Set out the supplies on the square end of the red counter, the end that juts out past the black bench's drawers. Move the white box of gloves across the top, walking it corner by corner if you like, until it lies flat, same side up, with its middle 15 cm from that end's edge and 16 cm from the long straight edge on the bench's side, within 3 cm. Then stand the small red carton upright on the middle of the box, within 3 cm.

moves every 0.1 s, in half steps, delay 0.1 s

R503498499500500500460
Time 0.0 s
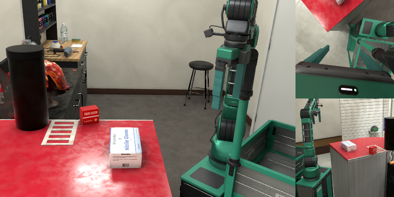C522 R563591474500600500565500576128e602552560

R494498499500504500460
R482498499500512500460
R467498503500520500500
R452496504502528501460
R437496507502534501480
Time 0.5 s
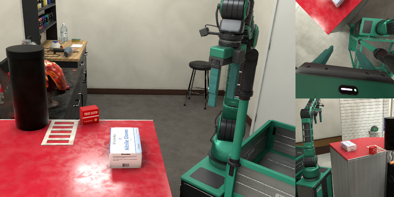C522 R556590475500600500575500567086e600553559

R427496509500538500500
R424500511500538500500
R425506509500536500500
R425514509501536503500
R431522511501536503500
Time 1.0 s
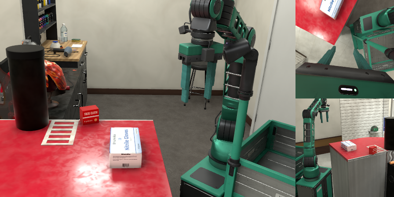C522 R537591478501600500591499540075e595554553

R431532511502534501500
R432542513500530500500
R432556513499524502500
R431570515501514503500
R438578514502506501500
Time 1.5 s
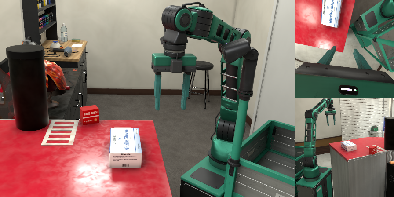C522 R518603482501600500599499514075e589556550

R440582515
R442584514499502502500
R442588514499504502500
R443586517
R442586514499502502500
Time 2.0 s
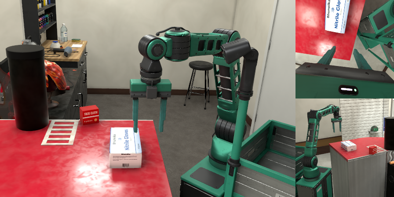C522 R502626486501600500599499511075e580558551

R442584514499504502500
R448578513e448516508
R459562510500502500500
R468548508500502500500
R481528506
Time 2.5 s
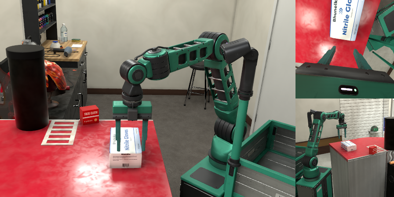C522 R488646490501600500600499508075e569561552

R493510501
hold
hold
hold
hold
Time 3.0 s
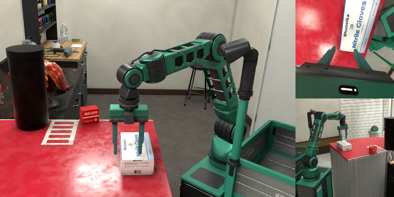C522 R486649491500600500600500508075e567562552

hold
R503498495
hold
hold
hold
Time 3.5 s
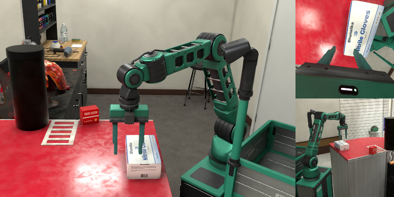C522 R486648491500600500600500508075e567562552

R503498499500498500540
R510498498500492500540
R516498500502484501540
R523498499502478501535
R528498499500472500500
R530498498500470500500
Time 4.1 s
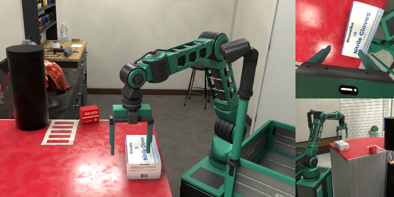C522 R489648491500600500598500519117e569561552

R530498498500468500500
R530498498500468500500
R530498500500468500500
R530496498500468500500
R530498500501470498500
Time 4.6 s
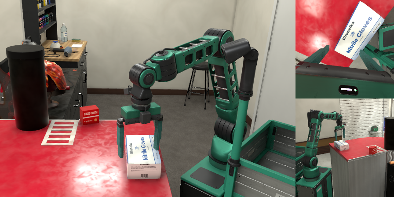C522 R497648491500600500589500546128e575558555

R531498501501470498500
R530500500500470500500
R530498500500468500500
R530498498502468501500
R529498497502470501500
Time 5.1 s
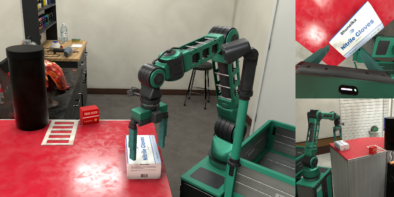C522 R505648492500600500572500570128e580556558

R528498499500468500500
R522498498500468500500
R520500497500470500500
R522510498501476498500
R522520501501484498500
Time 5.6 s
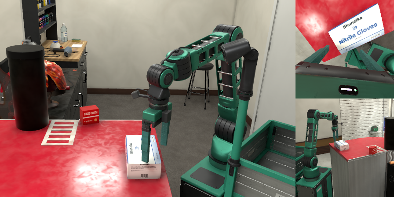C522 R511648491499600500548500587128e585555559

R516536500500492500500
R505548503
R492542511
R481528519
R477512526
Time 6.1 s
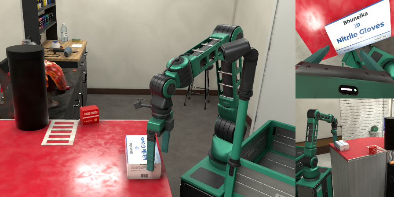C522 R512658493500600500542500591128e584555560

R476502532
R476498549
R475500564
R477498572
R476498574502500501500
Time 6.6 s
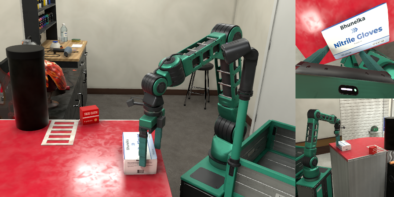C522 R506659504500600500542500591128e584554563

R476498574
R476498571
R476498574
R476500574
R474500574
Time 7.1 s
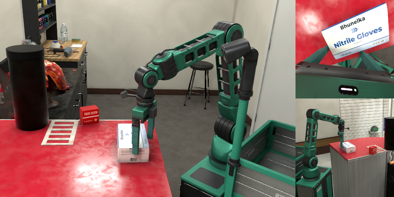C522 R499659526500600500541500591128e587553570

R475500573
R476498574
R477498572
R479498559e476504498
R484498546
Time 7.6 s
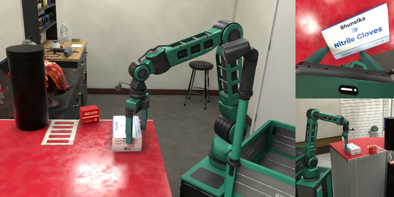C522 R493659544500600500541500591128e587552573

R492498523
hold
hold
R513482489
R521462482
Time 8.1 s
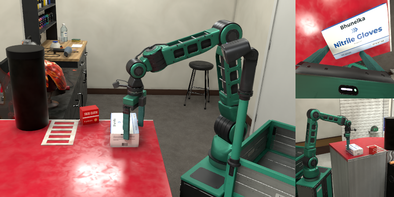C522 R490659550500600500541500591128e586552573

R508438493
R482428513500498500472
R465446527500486500500
R457480534501472498500
R439498547501464498500
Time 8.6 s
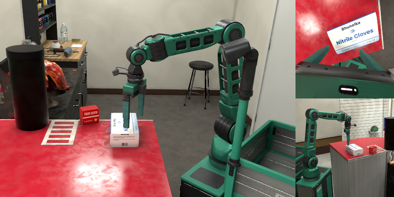C522 R487645552500600500535500594104e587552574

R424502557500464500500
R417502566500462500500
R416500568500462500500
R410504570502462501500
R413504569501462503500
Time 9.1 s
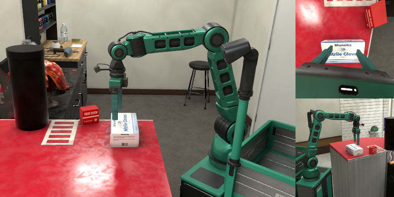C522 R466645569501600500501500600100e566558573

R411504568499460502500
R412502571500462500500
R418502565500464500500
R425502560499466502500
R441502546499474502500
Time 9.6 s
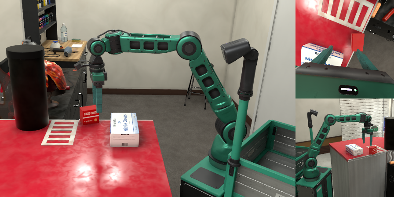C522 R445646585501600500469500595100e547568581

R459500530501482503500
R481498515
hold
R502500496500500500500
hold
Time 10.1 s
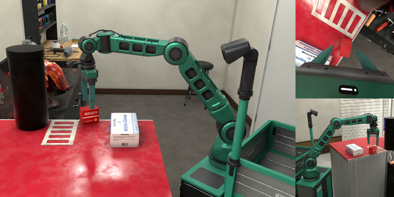C522 R435646593500600500456500590100e537575587

hold
R507514504502498501500
R511532508
R509546505500498500500
R505552503500498500464
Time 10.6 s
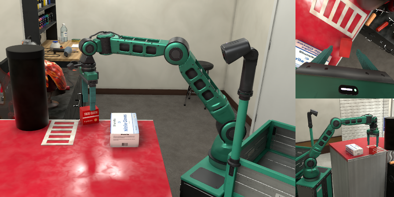C522 R436650594500600500455500589100e538574586

R504548500
R504536497
R504520497
R504506497
hold
